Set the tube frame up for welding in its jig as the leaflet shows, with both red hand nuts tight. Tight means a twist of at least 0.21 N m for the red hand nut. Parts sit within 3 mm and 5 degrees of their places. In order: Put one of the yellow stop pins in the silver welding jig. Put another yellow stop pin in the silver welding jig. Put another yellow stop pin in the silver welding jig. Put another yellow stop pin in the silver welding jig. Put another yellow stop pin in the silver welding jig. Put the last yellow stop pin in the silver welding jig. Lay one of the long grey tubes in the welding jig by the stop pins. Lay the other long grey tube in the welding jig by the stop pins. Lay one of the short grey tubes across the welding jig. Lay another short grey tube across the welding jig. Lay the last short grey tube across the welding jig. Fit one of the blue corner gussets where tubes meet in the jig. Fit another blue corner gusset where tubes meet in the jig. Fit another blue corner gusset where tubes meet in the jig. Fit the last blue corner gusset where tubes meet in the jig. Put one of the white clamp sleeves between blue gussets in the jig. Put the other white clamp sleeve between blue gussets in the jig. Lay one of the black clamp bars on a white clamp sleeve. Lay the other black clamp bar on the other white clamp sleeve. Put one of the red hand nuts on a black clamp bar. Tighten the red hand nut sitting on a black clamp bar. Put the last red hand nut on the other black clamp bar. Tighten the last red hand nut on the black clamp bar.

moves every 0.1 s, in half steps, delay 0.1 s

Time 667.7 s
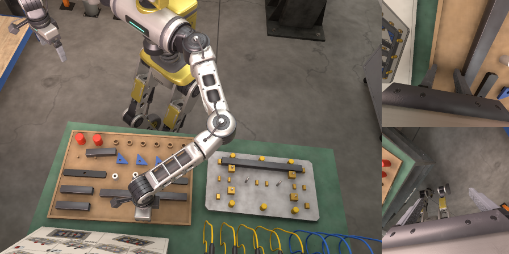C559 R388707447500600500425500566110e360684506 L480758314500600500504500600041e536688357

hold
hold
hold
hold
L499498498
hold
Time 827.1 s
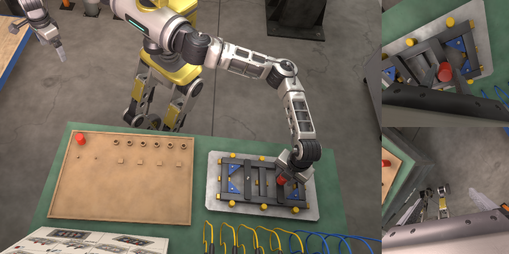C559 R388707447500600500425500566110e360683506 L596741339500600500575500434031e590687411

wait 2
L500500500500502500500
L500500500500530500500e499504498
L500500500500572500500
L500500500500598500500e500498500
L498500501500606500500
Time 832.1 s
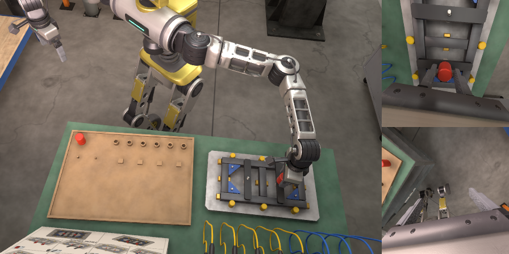C559 R388708447500600500425500566110e360683506 L596742339500600500514500599041e590683411

L500500500500390500500e499506498
L500500500500390500500
L500500500500392500500e500502500
L500500500500392500500
L499500498500392500500e499504498
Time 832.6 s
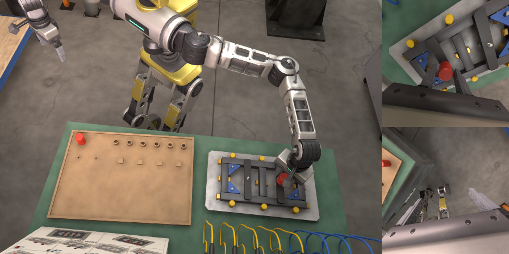C559 R388708447500600500425500566110e360683506 L596742339500600500424500565041e590684411

L500500500500392500500
L500500500500390500500e499508498
L500500500500390500500
L500500500500392500500e499506498
L501500502500392500500
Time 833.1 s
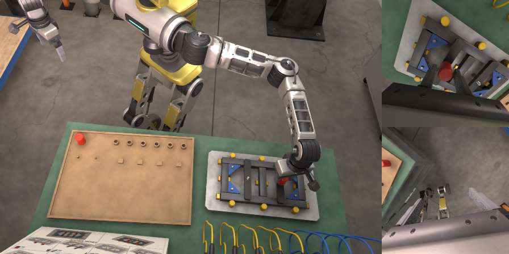C559 R388707447500600500425500566110e360683506 L596741339500600500404500470041e590685411

L500500500500390500500e499506498
L500500500500390500500
L500500500500392500500
L501498502500392500500e500504500
L500498500500392500500
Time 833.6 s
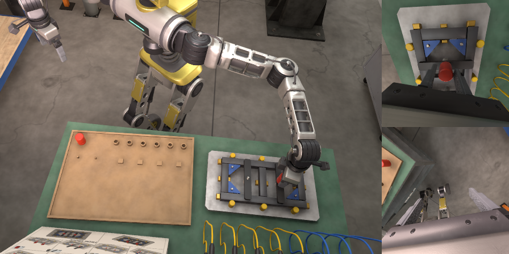C559 R388707447500600500425500566110e360683506 L596742339500600500474500404041e590686411

L500500500500392500500e499510503
L500500500500390500500
L500500500501396502500
L502500499500432500500e499506496
L499500498500472500500
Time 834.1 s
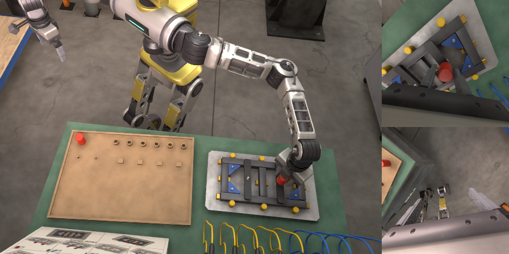C559 R388707447500600500425500566110e360683506 L596741339500600500566500425041e589687411

hold
L500500500
L500500500500502500460
hold
L500500500
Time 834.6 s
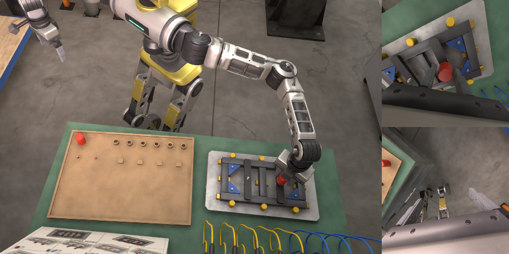C559 R388707447500600500425500566110e360683506 L596741339500600500575500434036e589688411

hold
L500500500500506500500
L500500500500540500500
L500500500500582500500
L500500500500604500500e501496502
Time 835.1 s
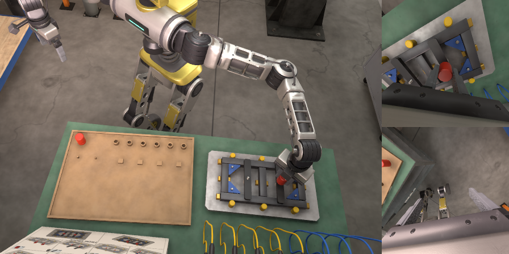C559 R388707447500600500425500566110e360683506 L596741339500600500560500420031e589687411

L500500500500608500500
L500500500498608501500e501500502
L500500500498608501500
L500500500500610500500e500500500
L498500501500610500500
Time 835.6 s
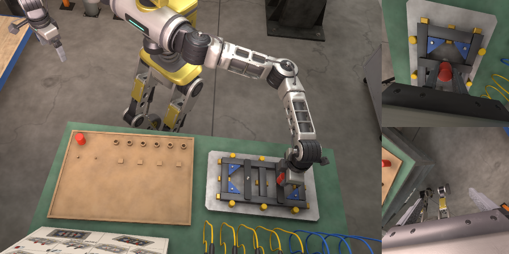C559 R388707447500600500425500566110e360683506 L596741339500600500475500403031e589686411

L499500503498608501500
L499502503498608501500e502494506
L499502503500610500500e500502506
L501502502500610500500
L501502504500610500500e501498504
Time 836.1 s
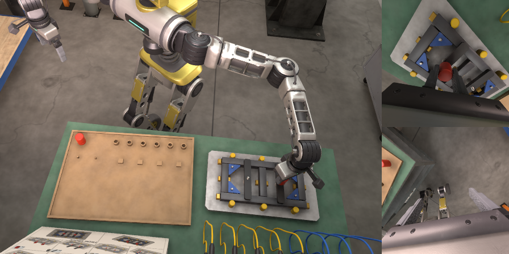C559 R388707447500600500425500566110e360683506 L596741339500600500405500470031e590685410

L501502504500608500500
L501500504500608500500e501498504
L501500504500608500500
L503502503500610500500e501498502
L503502503500610500500
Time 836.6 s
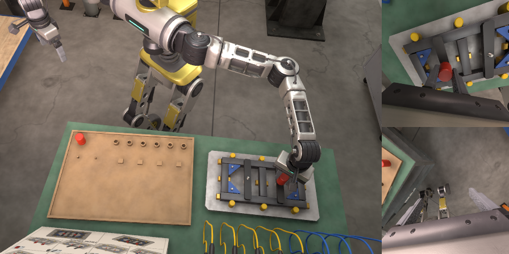C559 R388708447500600500425500566110e360683506 L596741339500600500423500564031e590684411

L503502503500608500500e501500502
L503502503500608500500
L505500503500608500500e501500502
L504500501500608500500
L504500501500608500500e499504498
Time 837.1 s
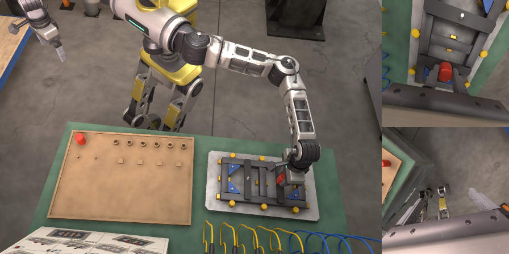C559 R388708447500600500425500566110e360683506 L596742339500600500523500597031e590683411

L504500501500610500500
L503500501500610500500
L503502501500604500500e501498502
L502502499500568500500
L502502499500526500500
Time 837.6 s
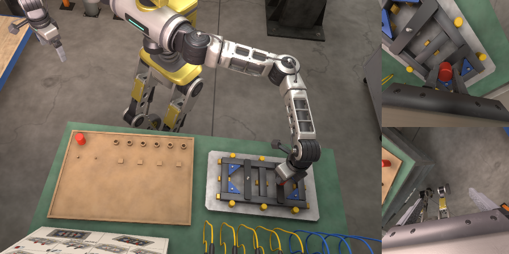C559 R388708447500600500425500566110e360683506 L596742339500600500593500536031e590683411

hold
hold
L502502499500500500515
L502502499500500500511
hold
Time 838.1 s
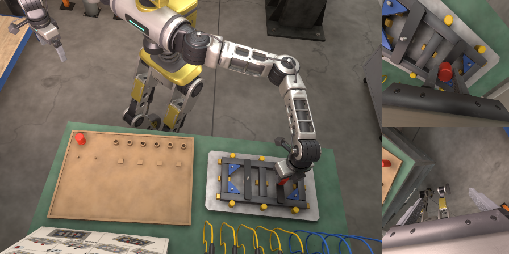C559 R388707447500600500425500566110e360683506 L596742339500600500595500532046e590683411

hold
L500498500500480500500
L500498500500438500500e500502500
L500500500500404500500
L500500500500392500500e500502500
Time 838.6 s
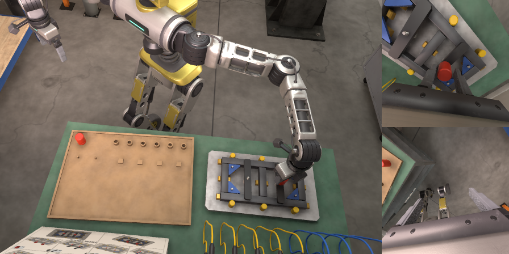C559 R388707447500600500425500566110e360683506 L596742339500600500587500550042e590683411

L500500500500392500500
L500500500500392500500e499508498
L500500500500390500500
L500502500500390500500
L500502500500392500500e500502500
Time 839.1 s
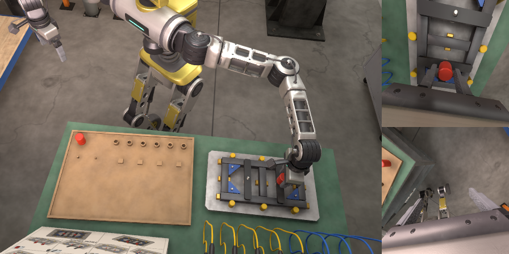C559 R388707447500600500425500566110e360683506 L596742339500600500504500600042e590684411

L500500500500392500500
L500498500500390500500e499508504
L500500500500390500500
L500502500500392500500e499506504
L500500500500392500500
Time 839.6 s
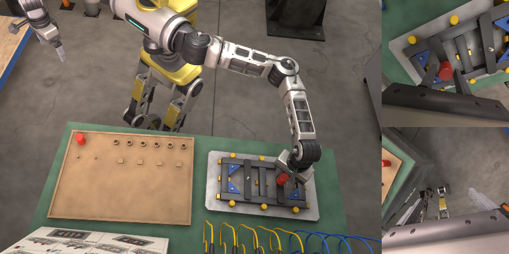C559 R388707447500600500425500566110e360683506 L596742339500600500412500548042e590685411

L500498500500392500500e500502500
L500500500500392500500
L500500500500390500500e499508504
L500500500500390500500
L500500500500392500500
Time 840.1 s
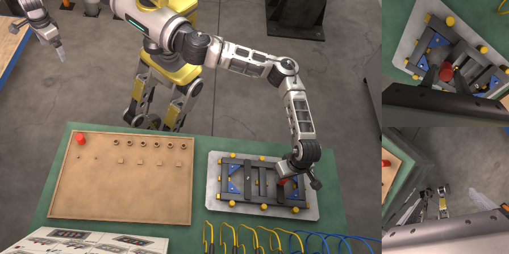C559 R388707447500600500425500566110e360683506 L596742339500600500408500461042e590685411

L500500500500392500500e499508498
L500498500500392500500
L500500500500390500500
L500500500500390500500e499506498
L497500499500392500500
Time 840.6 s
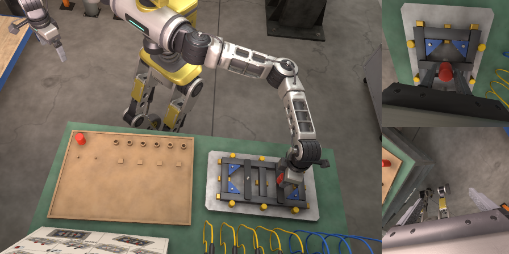C559 R388707447500600500425500566110e360683506 L596742339500600500484500401042e590686411

L498502501500392500500
L500500500500392500500e499504498
L501500502501410502500
L500500500501452502500
hold
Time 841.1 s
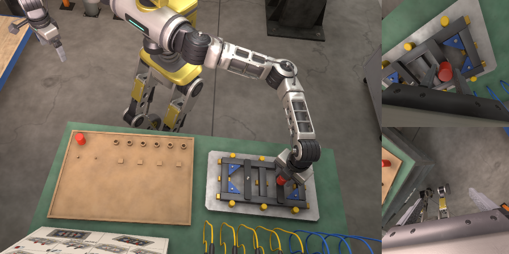C559 R388707447500600500425500566110e360683506 L596742339500600500571500429042e589688411

hold
L500500500500502500460
hold
L500500500500500500500
hold
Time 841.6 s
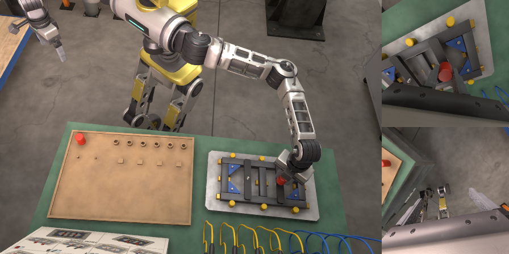C559 R388707447500600500425500566110e360683506 L596742339500600500575500434030e589687411

L500500500500504500500
L500500500500540500500e500500500
L500500500500580500500
L500500500500600500500e500498500
L500500500500606500500
L499500503500606500500e501498502
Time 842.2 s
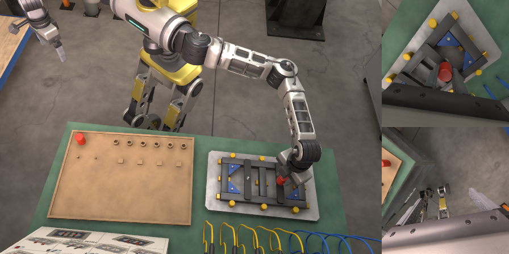C559 R388707447500600500425500566110e360683506 L596742339500600500526500404030e589687411

L499500503500606500500
L499500503500606500500e501498502
L501500502498606501500
L499500503498606501500e501498504
L499500503498606501500
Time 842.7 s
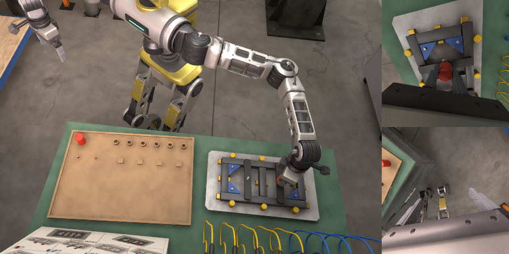C559 R388707447500600500425500566110e360683506 L596742339500600500442500418030e590686410

L499500503498606501500e501500504
L499500503498606501500
L501500502498606501500e501500504
L501500504498606501500
L501500504498606501500e502498506
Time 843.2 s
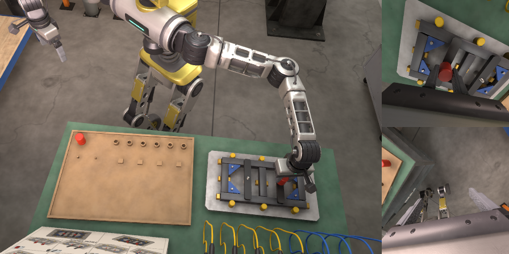C559 R388708447500600500425500566110e360683506 L596742339500600500400500503030e590685410

L501500504498606501500
L501500504498606501500e501504504
L501500504500606500500
L503500503500606500500
L503500503500606500500e501502502
